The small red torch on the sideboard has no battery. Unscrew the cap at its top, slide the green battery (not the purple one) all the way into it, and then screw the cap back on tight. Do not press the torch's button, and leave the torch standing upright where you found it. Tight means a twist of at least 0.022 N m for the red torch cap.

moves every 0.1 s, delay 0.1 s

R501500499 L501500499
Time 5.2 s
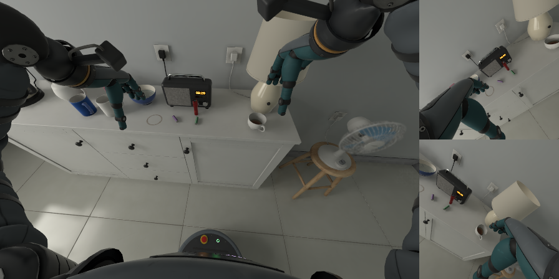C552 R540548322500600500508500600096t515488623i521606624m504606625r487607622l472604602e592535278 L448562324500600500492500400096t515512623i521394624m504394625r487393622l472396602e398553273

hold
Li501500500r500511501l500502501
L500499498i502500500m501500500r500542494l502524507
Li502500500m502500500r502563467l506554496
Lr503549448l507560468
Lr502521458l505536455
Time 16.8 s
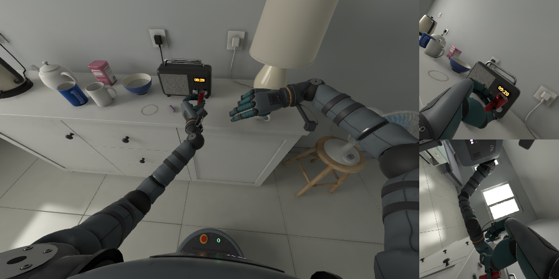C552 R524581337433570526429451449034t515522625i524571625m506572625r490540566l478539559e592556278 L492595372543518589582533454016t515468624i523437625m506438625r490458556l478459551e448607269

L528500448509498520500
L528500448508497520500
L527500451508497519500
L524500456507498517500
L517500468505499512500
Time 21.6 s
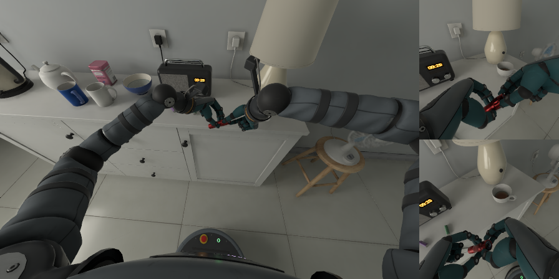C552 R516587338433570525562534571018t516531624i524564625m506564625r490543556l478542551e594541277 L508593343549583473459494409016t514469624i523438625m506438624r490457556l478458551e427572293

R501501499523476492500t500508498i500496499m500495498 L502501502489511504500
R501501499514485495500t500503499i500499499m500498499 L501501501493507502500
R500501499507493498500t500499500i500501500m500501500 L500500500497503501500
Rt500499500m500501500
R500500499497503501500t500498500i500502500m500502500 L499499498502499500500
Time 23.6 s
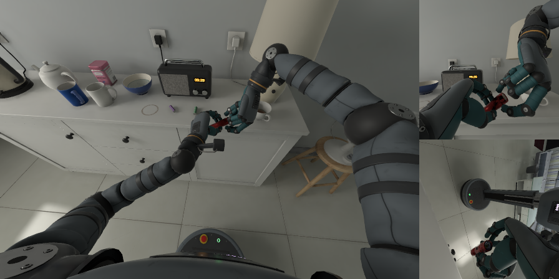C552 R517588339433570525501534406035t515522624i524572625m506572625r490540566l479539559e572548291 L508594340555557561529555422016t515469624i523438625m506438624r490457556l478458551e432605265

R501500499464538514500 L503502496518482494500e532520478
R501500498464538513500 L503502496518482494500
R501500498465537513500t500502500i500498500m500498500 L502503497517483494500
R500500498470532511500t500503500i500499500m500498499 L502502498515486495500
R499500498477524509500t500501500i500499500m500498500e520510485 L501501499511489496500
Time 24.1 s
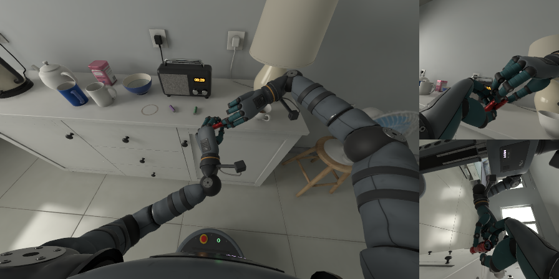C552 R517588339433570525437464431033t515523624i524571625m506571625r490540566l479539559e583558284 L509595340535527590557570456016t515469624i523438625m506438624r490457556l478458551e448612256

R498500499488513505500t500502500i500499500m500498500 L499500499506494498500
R499500499t501507499i499496499m500496499r500500498l500501498
R498499498500500500500t500500501i499500500m500501500r500500501l500501500
Rt500498500i500501500r500500501l500500501
Rm500502501r500500501
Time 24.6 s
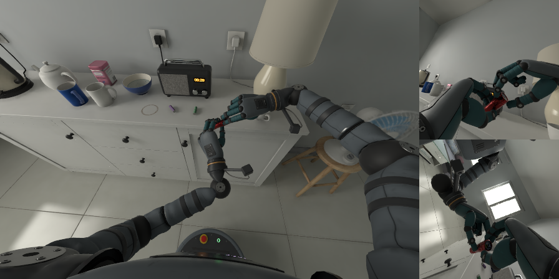C552 R517588339433570524430450449028t515526624i523569625m506569625r490540566l479539559e587559282 L509595340529520594561571466016t515469624i523438625m506438624r490457556l478458551e451613257

hold
R499500499t500504500i500496500m500495500 L499500500501501500500
R499501500501499500500 L499501501502502500500
R499501500502498500500m500495500 L499501500501502500500
R499500499503497500500t500503500i500496500m500496500 L499500500500502500500
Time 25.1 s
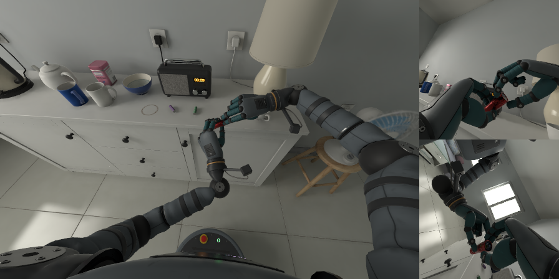C552 R517588339433570524430451448023t515528624i524566625m506566625r490540566l479539560e586560283 L509595340530518594561572466016t515469624i523438625m506438624r490457556l478458551e450612257

R499499498506494498500t500501500i500500501m500499500 L499498499498503501500
R499499499512488495500t500506499i500498500m500497499r500500498l500500499 L498497499495505502500
R499499499521478492500t500508498i500498499m500497498r500500497l501500497 L497497499490509503500
R499499499530469489500t500504499i500499499m500498499r500500497 L497496500486514505500
R498499499535464487500t500504499m500497499r500500497l501500497 L497495501484517506500e472491510
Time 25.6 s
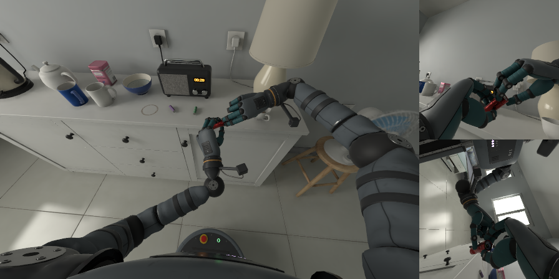C552 R517588340432569524445473421019t516530624i524564625m506564625r490540564l479539558e577555289 L509595340540530587553569451016t515469624i523438625m506438624r490457556l478458551e442612257

R499499498537463486500t500505499i499498500r500500497 L497495502483517506500e471486518
R499499498537462486500t500506498i499497499m500496498r500500497l500500498 L497496502483517506500e471481524
R499499498537462486500t500508498m500495498r500500497l500500498 L498497503483517506500
R499499498537462486500t500509497i500497499l500501498 L498497503483518507500
R499499498536463486500t500510497i500497499m500495498r500501497l500501498 L498497503483518507500
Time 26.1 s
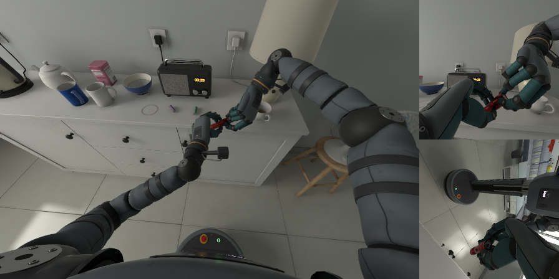C552 R517588339432569525513544411019t516530624i523564625m506564625r490540560l479539554e573544291 L508594341558559556524553419016t515469624i523438625m506438624r490457556l478458551e427600269

R499499498536463486500i500496499m500494498l500501498 L499497504482517507500
R500499497537462487500 L500497504482517507500
R500499497536462487500r499501499l500501499 L500497504483517506500
R500500497536463486500e518492488 L501498504483517506500
R500500497537463486500 L501499504482517507500
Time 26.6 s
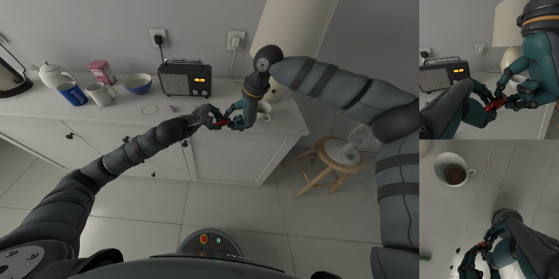C552 R517587339432569524569571489018t516531623i524564625m506564625r490541557l478541552e582538285 L508594342561578513489525404016t515469624i523438625m506438624r490457556l478458551e418581283

R500500497536462487500r500501499l500501499 L501499504483516507500
R500500498536462487500 L502499504483516506500
R501501498536463487500 L503500504483517506500
R501500498533466488500 L503501503484516506500
R501500499528472490500 L502501502487513505500
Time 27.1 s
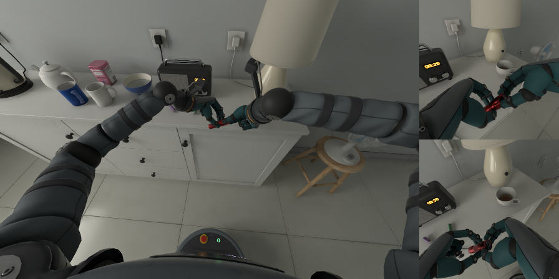C552 R517587339433570524557529577018t516531623i524564625m506564625r490542556l478542551e595542276 L509593343548582469457491410016t514469624i523438624m506438624r490457556l478458551e427570294

R501501500519480493500t500505499i499498500m500497499 L501501501492509504500
R500501499510489497500t500501500i500500501m500499500 L500501500496505502500
R500500499504496499500t500499500i500501500m500501500
R500500499500500500500t500499500i500502500m500502500
R500500499493507503500t500498500m500502500e494494506 L499499497503497499500
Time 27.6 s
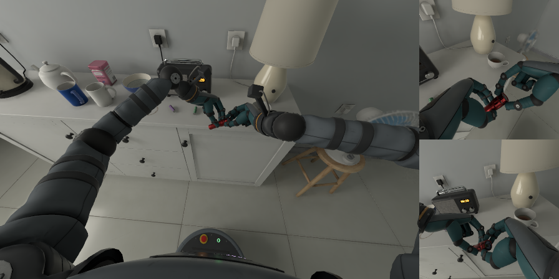C552 R517588339433570524536503593021t516529624i524565625m506565625r490542556l478542551e598545272 L509594343540580455447479418016t515469624i523438624m506439624r490457556l478458551e432567297

R499499499484517506500t500497500i500503500m500503500 L499499496507492498500
R498499498475527509500t500494500i500505500m500506500r500500503l500498503 L498499495512488496500
R498499498468534512500t499495500r500499504l500499503 L497498494515485495500
R498498499464537513500t499496500r500497504l501498506 L497498494516483494500
R499499500463537513500i500501500r500499505l501500503 L499499494516483493500
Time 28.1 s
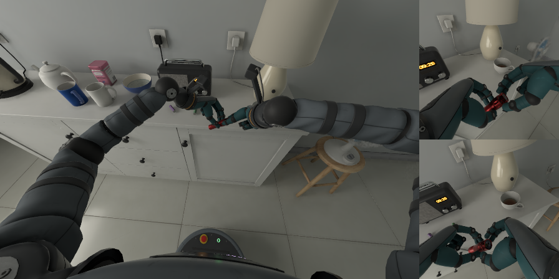C552 R517588338432569525568545558033t515523624i524571625m507572625r490541559l478541554e589539280 L508593342551584480465499406016t515469624i523438625m506439624r490457556l478458551e421572290

R500499500463537513500r500500504l500500503 L499500494517483494500
R500500500463537513500t500499501r500501503l500500502 L499500495517483494500t502478492m500508497
R500500499464537513500r500500502 L499501495517483494500
R500500499464538513500r500500502 L500502495517483494500
R501500500464538514500l500500501 L501502495517482494500
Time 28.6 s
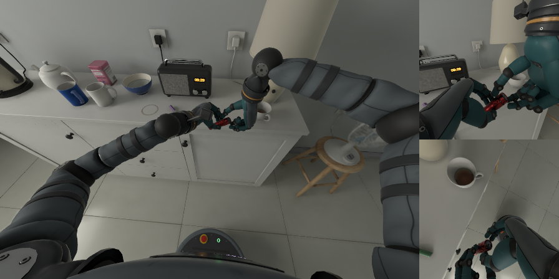C552 R517587339433570525560571463036t515521625i524572625m507572625r490540565l478540558e577540289 L508594341560576524498532405016t515469624i523438625m506438625r490457556l478458551e419587280

R501501500463537514500r500500501 L501502495517482494500
R502500499463537514500 L501502495518482494500e522533477
R501500499464538513500l501499501 L501502495518482494500e525529477
R501500499464538513500 L502502495517482494500e528527478
R501500499464538513500 L503502496517483494500
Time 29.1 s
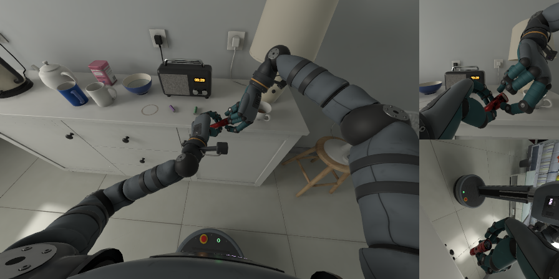C552 R517588339433570524493526404035t515521625i524572625m507572625r490540566l479539559e572549291 L508594340553555565533558425016t515469624i523438625m506438625r490457556l478458551e432604267

R501500499464538513500 L503503496518483495500
R500500498464538513500e524520486 L502503497518482495500
R500500498468534512500t500503499i500499500m500499499 L502502497516484495500
R500500498473528510500t500508499i500497500m500497499r500500499l500500499 L501501498513487495500
R499500498482519507500t500502500i500499500m500499500r500499500l500500499 L500501499509491497500
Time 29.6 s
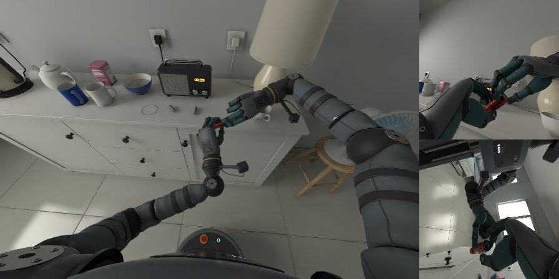C552 R517588340433570524435460436033t515523624i524571625m506571625r490540566l479539560e584558284 L509595340532526591558571460016t515469624i523438625m506438625r490457556l478458551e448611261

R499500498492508503500t500505499i500498500m500497500r500500499
R499500499499502501500t500497500i500501500m500500501r500500501l500500501
hold
Ri500501500
R499499498501499500500t500503501i500495500m500495500 L499499499500501499500
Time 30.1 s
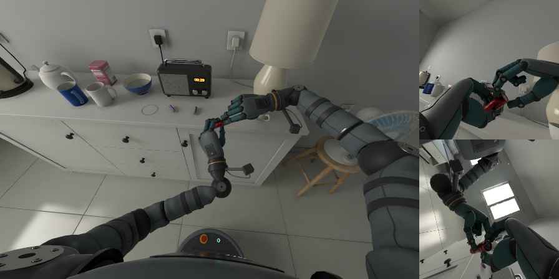C552 R517588340432569525430450449031t515524624i524570625m507570626r490540566l479539560e586560282 L509595340527520594561572467016t515469624i523438625m506438625r490457556l478458551e450611261

R498500498502498499500i500495500 L498499499501503498500
R497500498503498499500t500505500i500495500m500494500 L497500499500504498500
R498500498503498499500i500499500m500498499 L498500499
R499499498506494498500t500507498i499497499m500497498r500500499l500500499 L499499499498503501500
R500499499513488495500t501509498i499496499m500495498r500500497l501500497 L499497499495506502500
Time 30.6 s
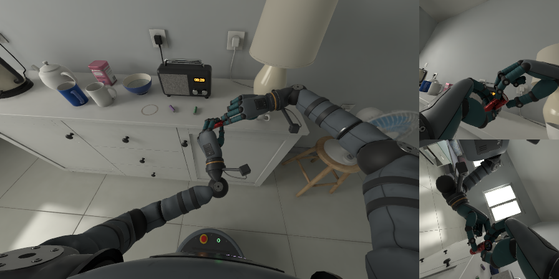C552 R517588339432569525431453444021t515529624i524565625m507565625r490540566l479539560e585559283 L509595340532520593561571464016t514469624i523438625m506438625r490457556l478458551e447611261

R499499499521479492500t500505499i500498500m500497500 L497497500490509504500
R499499499530470488500t500505498m500496499r500500497l501500497 L496496501486513505500e475492506
R499499499535464486500t500507498i500497499r500500497 L496496501484517506500e470488512
R499498499536462486500t500508498i499496499m499495498r500500497l500500498 L497495502484518506500e470484516
R499499498537462486500r500500497l500500498 L497496502484517507500e471479520
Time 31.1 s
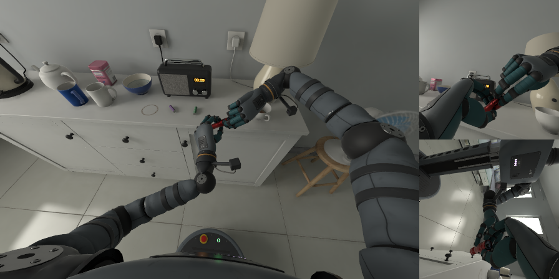C552 R517588339432569525468503405019t516530624i524564625m507564625r490540562l479539556e574550291 L508594340549544575543564436016t514469624i523438625m506438625r490457556l478458551e433606265

R499499498537463486500t500510498i499496499m500495498r500500497l500501498 L497496503483517507500
R499499498537463486500t500511497i499495498m500494498l501501498 L498496503483517507500t504478492m499509496
R499499498537463486500r500501498l500501498 L499496504483518507500
R499499497536463486500t500512497i500495499m500493498 L499497504483518506500
R500499497536463486500r499501498l500501499e513486492 L499497504483517506500
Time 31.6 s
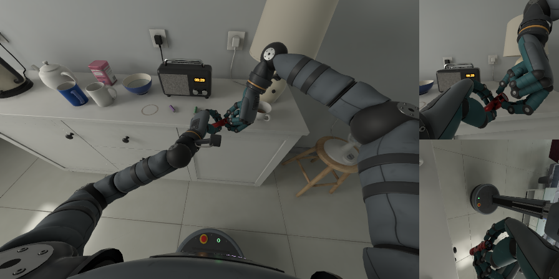C552 R517588339432569526540565435018t515530624i523563625m506563625r490540558l479540552e577541289 L508594341561569539509542410016t515469624i523438625m506438625r490457556l478458551e420589277

R500499497536462485500 L500497504482517507500
R500499497536462485500 L501497505482517507500
R500500497536463486500t500510497m499494498r500502499l500501499 L501498505483516507500
R500501497537463487500t500509498i499496499m499495498 L502499505483516507500
R500501497537463487500t499507498i499497499 L502500504483517507500
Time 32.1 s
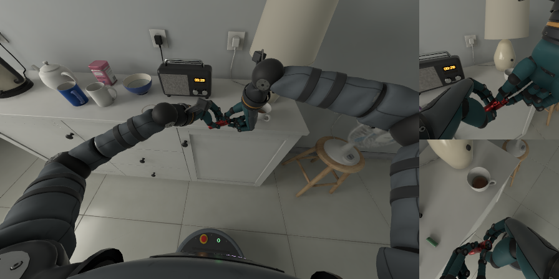C552 R517587339433569526574561529018t516531624i524563625m506564626r490542556l478542551e587538282 L508593342556583495475511404016t514469624i523438624m506438625r490457556l478458551e419571289

R501501498536463486500 L502500504483517506500
R501501499533466487500t499506498m500496498 L503501504484515506500
R501501499527472490500 L503502503487513505500
R501501499519480493500t499503499i500498499m500498499 L501502502491509503500
R500501499510489497500t500500501i500499500m500499500 L500501501496505502500
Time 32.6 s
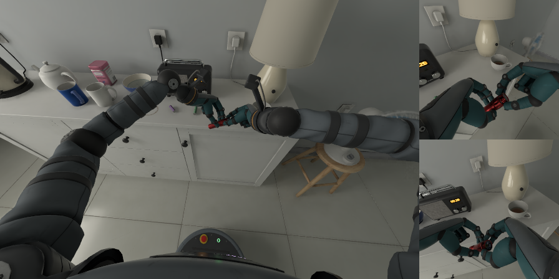C552 R517588338433569526543508590019t516530624i524564625m506564625r490543556l478542551e598544272 L508594343541581457449481416016t515469624i523438625m506438625r490457556l478458551e430565297

R500501499503496499500t500499500i500501500m500501500
R500500499500500501500t500499500i500502500m500501500
R500500499493508503500t500498500i500502500m500502500e496494505 L499499497503496499500
R499500498484517506500t500497500i500503500m500502500 L499498496507492497500
R498499498475526510500t500493500i500507500m500507500r500500503l500499503 L497498495511488496500
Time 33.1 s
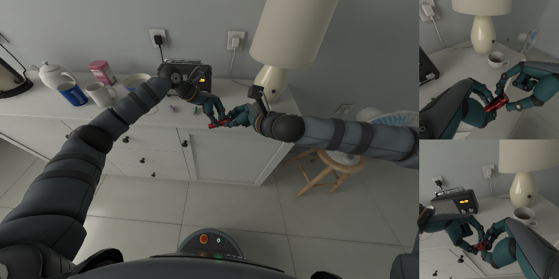C552 R517588338432569525544510589024t515528624i524567625m506567626r490543556l478542551e596542274 L508593343541581459450482415016t515469624i523438625m506438625r490457556l478458551e428566296

R498498499468533512500i500505500m500505500r500499504 L497498494514484494500
R499498499464536513500r500498507l501498505 L498499494516483493500
R499499499463537514500l500499503 L498499494517483493500
R499499500463538514500r500501503l500500503 L499500494516483494500
R500500500463538514500r500500502l500500502 L499500494516483494500
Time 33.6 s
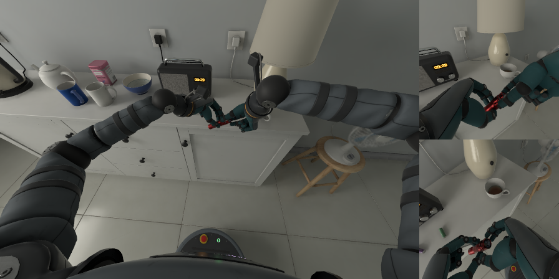C552 R517587339432569526574564523035t515522624i524572625m506572626r490541563l478540556e584538284 L508593342557582497477512403016t515469624i523437625m506438625r490457556l478458551e417573287

R501500500463537514500r500500502e478501514 L499501495517483493500
R501500499463536514500l500500501 L500502495517483493500
R500500499464537514500r500499501l500500501 L501501494517483493500
R501501500464537514500 L501502494517482494500
R501500500464537514500 L501502495518482494500e522534480
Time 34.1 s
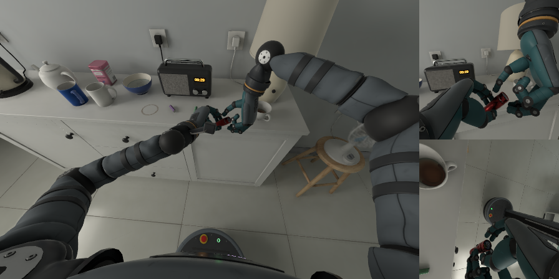C552 R517587339433569526537561430035t515522624i524572625m506572626r490540566l478540558e574542290 L508594341560569541512543410016t515469624i523437625m506438625r490457556l478458551e421591276

R501500499464538514500l501499501 L501503495518482494500
R501500499464538514500 L502503495517482494500
R502501499464537514500 L502503496517482494500
R501501498464537514500 L502502497518483494500
R500500498464538514500 L503503496518483494500e531514490
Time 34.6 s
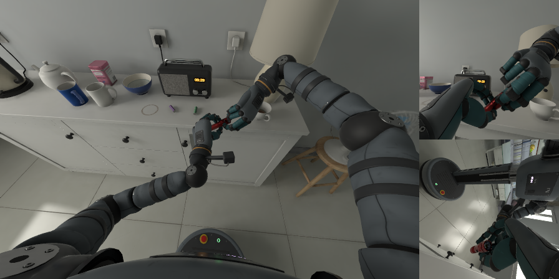C552 R517588339433569525464499407035t515522624i524572625m506572626r490540566l479539559e576553289 L508595340547543577545564438016t515469624i523437625m506438625r490457556l478458551e436607265

R500500498467534513500t500502500i499499500m500498499 L503502497516484494500
R500500498473528511500t500507499i499497500m500496499r500500499l500500499 L502502498513487495500t502478492i498511497
R499500498482519507500t500502500i500499500m500498500r500501500l501500500 L500501499508492497500
R499499498492508503500i500499500l500500501 L499500500504496499500
Rr500500501l500500501 L498499500
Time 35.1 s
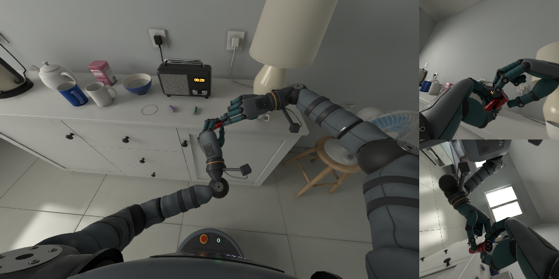C552 R517588339432569525430451449029t515526624i524570625m506569625r490540566l479539559e587560282 L508595340529520593561571466016t515469624i523437625m506438625r490457556l478458551e447610264

hold
R499500499t500499500 L499499499
R499500499500499499500t500505500i500495500m501494500 L499500499500502500500
R498500500500497498500 L499501499502504501500
R498500500501496498500i500495500m500495500 L498501499502504501500
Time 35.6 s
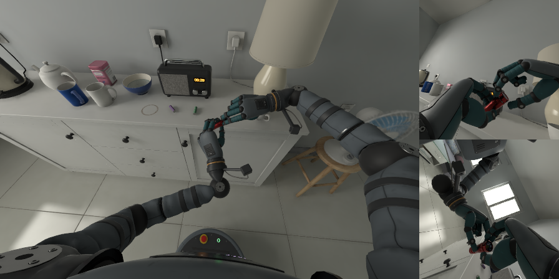C552 R517588339433570524430450448025t515527624i524567625m506566626r490540566l479539560e585559283 L508595340531519593561571465016t515469624i523437625m506438625r490457556l478458551e446609264

R499500499501497499500i500499500m500498499
R499499499505494498500t500505498i500498499m500497498r500500498l500500498 L499499498498503501500
R499499498512487495500r500500497 L499497498495506502500t501479492m500509497
R499499499521478492500t500505499i500498500m500496499r500500497l501500497 L498497500490510503500
R499499499530469490500t500506499i500498500r500500497 L497496501486514505500
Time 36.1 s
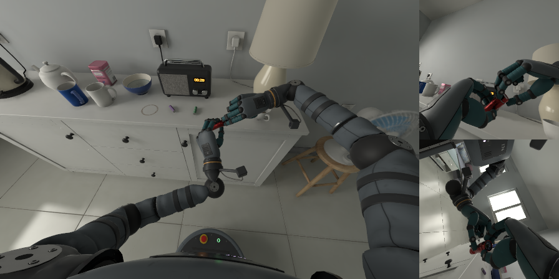C552 R517588339433571522438463431020t516529624i524564625m507564625r490540564l479539558e579557287 L508595340538524589555571457016t515468624i522437625m506438625r490457556l478458551e440608264

R498499499535464488500t500507499i499497500m499495499r500500497l501501497 L496495501484516506500e470486510
R498499499537462487500t500508498i499497499m499494498r500500497 L496495501484517506500e469481515
R499499498537461487500t500509498i499496499r500500497l500500498 L498496502484517506500e470476519
R499499498537461487500t499510497i500495498m500493497r500500497l500500498 L498496503483517506500
R499499498537461487500t499511497l500500498 L498496503483518507500
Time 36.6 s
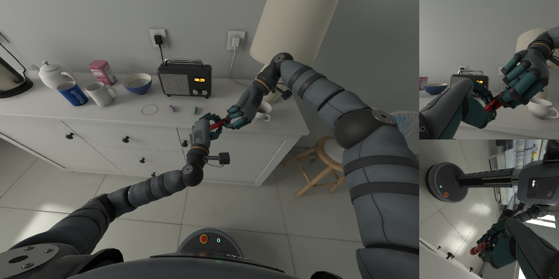C552 R517588339433570523499530405018t516530624i523563625m506564625r490540560l479540554e571546292 L508595341557553562530558424016t514468624i522437625m506438625r490457556l478458551e424597272

R500499498536462487500r500501498l500501498 L499496503483518507500
R500499497536462487500 L499497504483517506500
R500500497536462487500l500501499e515485491 L500497504483517506500
R499499497536462488500r499501499l500501499 L500497504483517507500
R500499497536462488500 L501497504483517507500
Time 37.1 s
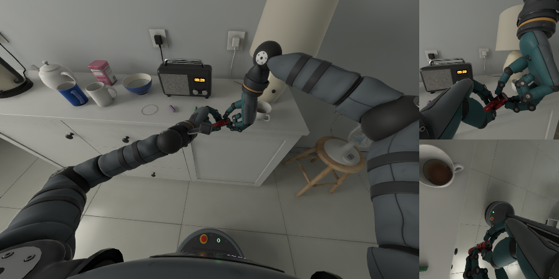C552 R517587339433570523564571469018t515530624i524562624m506564625r491541557l478541552e579537287 L508594341563574521494531405016t514468624i522437625m506438625r490457556l478458551e414576283

R500500497536462487500 L501498504482517507500
R500500497536462487500r500502499 L502499504483517506500
R501500498536462487500 L502499503483517506500
R501501498536462488500 L502501503483518507500
R501501499533465489500 L503501502485517506500
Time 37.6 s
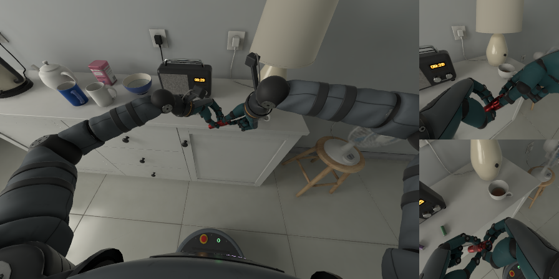C552 R516587339433571523565541564018t515530624i524562624m506564625r490543556l478542551e592540278 L508594343553581476462498408016t513469624i523438625m506438625r490457556l478458551e420563293

R502501499527472491500 L502501501488514505500
R502501499519480494500t500506499i499498500m500497499 L501501500492509503500
R501500500510489497500t500501500i500501500m500500501 L500501500496505502500
R500500500504496499500t500499500m500501500 L499500499498502501500
R500500499500501500500t500499500i500502500m500502500 L499500499500500500500
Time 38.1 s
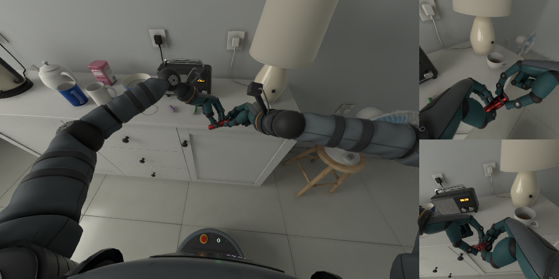C552 R517588339433571522535504594020t516529624i524563625m506564626r490543556l478542551e598544272 L508594343541579453445480419016t514468624i522437625m506438625r490457556l478458551e429561298

R500500498493508502500t500498499i500502500m500502499 L500499497503497499500
R499499498484517505500t500498500i500503500m500503500e489488512 L499498496507492498500
R498499499475526509500t500494500i500507500m500506500r500498504l500498502 L498498495512487496500
R498499499468533511500r500499503l501497503 L497498494515484495500
R498499499465537512500t499496500i500504501r500498507l500498505 L498498494516483494500t503479493i499511496m500510495
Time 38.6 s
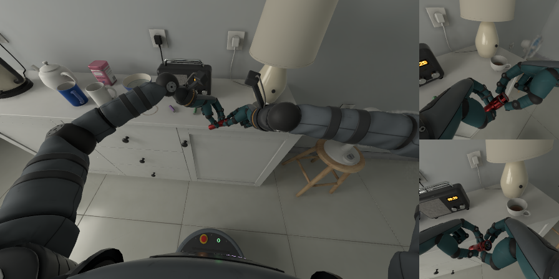C552 R517588338432570523559533573030t516524624i524569625m506570625r490542558l478540552e591539278 L508594342549582471458493410016t514468624i522437625m506438625r490457556l478458551e419562292

R499498499464538512500 L499499494516483494500
R500499499463538512500r500500504l500500502 L499500494516483494500
R500500500463538512500r500500502l501500502 L499500495517483494500
R500500500463538512500r500500502 L499501495517483494500
R500500499464538513500l501500502 L500501495517482494500
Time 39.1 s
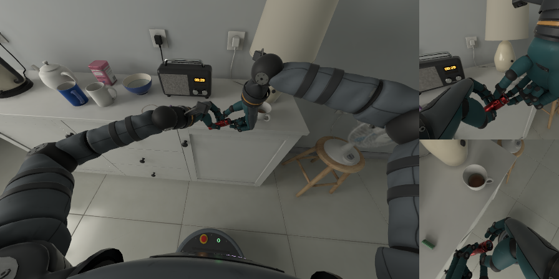C552 R517588339433571523569570482035t515522624i524572626m506572625r490541564l479539557e578538288 L508594341561578514489526404016t514469624i523438625m507438625r490457556l478458551e414573284

R501500499464538513500l500500502 L500501495517482494500
R501500500464538513500 L501502495517482494500
R501501500464538512500 L502503495517482494500e522536486
R501501499464538512500 L502502495518482494500e525532487
R501500499465538513500 L502503495518482495500
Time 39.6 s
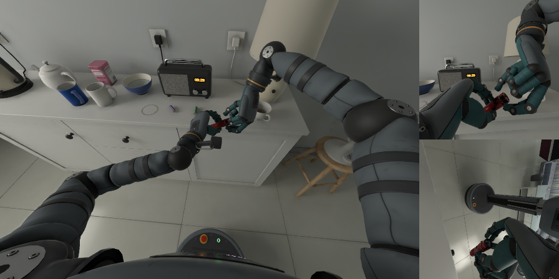C552 R517588339433571522510538408035t515522624i524572626m506572625r490541566l479539559e570546292 L508595340557560557525553419016t514469624i523438625m507438625r490457556l478458551e424593276

R502500499465538513500 L503503496517482495500
R502500498464538512500 L503502496517482494500
R501500498464538512500 L503502497517482494500
R500500498467535511500t500502500i500498500m500499500 L502502497516484495500t504478492m499509496
R500500498473529510500t501507499i499496499m500497499r500500499l500500499e525513484 L502502498513487496500
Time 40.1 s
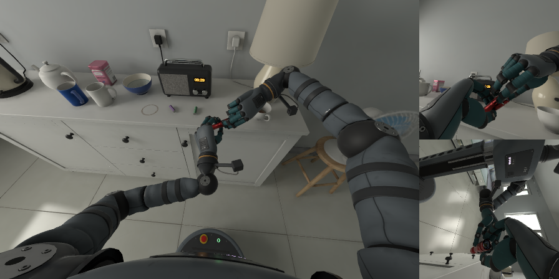C552 R517588339433571522442470424035t515522624i524572626m506572625r490541566l479539559e580557287 L508595340536531588554570453016t514469624i523438625m507438625r490457556l478458551e441605270

R499500498482519507500t500502500i500499500m500499500r500500501l501500500 L501501499509491498500
R499500498492508503500
Rl500500501
hold
hold
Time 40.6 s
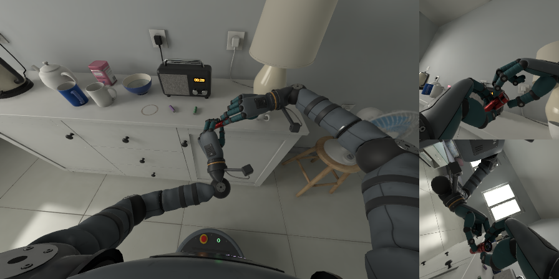C552 R517588339432570522431449449031t515524624i524570625m506570625r490541566l479539560e585559283 L508596340527521594560573466016t515469624i523438625m507438625r490457556l478458551e446607269

hold
R499500499502500499500t500502500i500497500m500497500 L498500499502502498500
R498500499503500499500t500505500i500495500m500495500 L497501499503504497500
R498499498503499500500i500494500m500495500 L497501499501504498500
R499499498503496499500t500504500i500495500m500495500 L499499499499503499500
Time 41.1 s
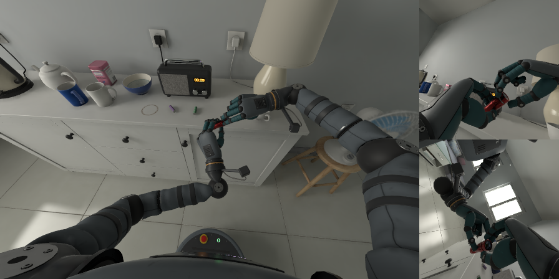C552 R517588339433570524431452446023t515528624i524565626m506566625r490541566l478539560e585559283 L508596340532518593560572465016t515469624i523438625m507438625r490457556l478458551e443606269

R500499498509490497500i500498500m500499500r500500499 L499498499496504501500
R499499499516483494500t500506499i499497499m500497499r500500498l500500498 L498497500493507503500e484493505
R498499499525474491500t501511497i499495498m500496498r500500497l501500497 L497496500488512504500
R499499499533466488500t501512497i499494498m500495498r500500497 L497496501484515505500
R499499499537463487500t501512497i499493498m500494498r500500497l501501497 L496495501483517506500
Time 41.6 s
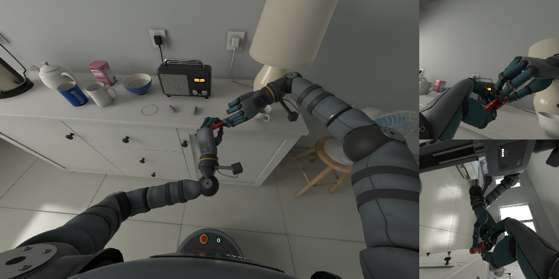C552 R517588339432570524456487411018t515530624i524564625m506564625r490541563l479539557e575553290 L508595340546536581548567443016t515469624i523438625m507438625r490457556l478458551e433602271

R499499498537462486500r500500497 L497495502483517507500
R499499498536462486500r500500497l501500498 L498495502483517507500e472472517
R499499498536462487500r500500497l500500498 L498496503483517506500e473467518
R499500498537462487500 L498496504483517506500e476464517
R499499498537462487500t500511497r500501497l500500498 L499496503483517506500e480462517
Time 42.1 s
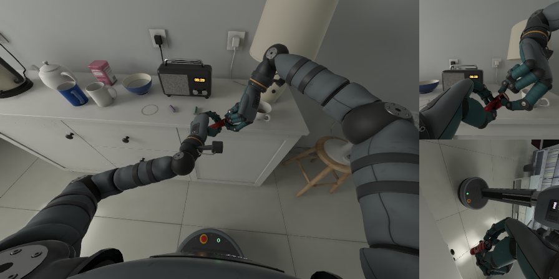C552 R517588339432570524528555421018t515530624i524563625m506563625r490540559l479540554e573543291 L508595341561564547517547414016t515469624i523438625m507438625r490457556l478458551e419587279

R500499497536462486500t500510497l500501498 L500496503483517507500
R500500497536462486500m500495498 L500497504483517507500t502479493i499511496
R499500497536462487500i499494498r499501499l500501499 L500497504483517507500
R499500498536462487500t501511497r499501499l500501499 L501497504483517507500
R500500498536462487500e520497486 L502498503482517506500
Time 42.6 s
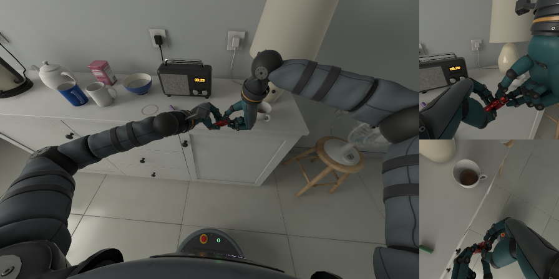C552 R516588339433570524573567509018t515530624i524563625m507563625r490542557l478541551e583538285 L508594342559581504482517403016t514469624i523438625m507438625r490457556l478458551e414566287

R501500497536463487500t501512497r500501499 L503498503483517506500
R501500498536463487500 L503499503483517507500
R501501499535463488500 L503501502484517507500
R501501499530468489500m499494498 L502501501486515505500
R501500499524476492500t500509498i499495499m499496499 L501501501489512504500t504478492i499509497
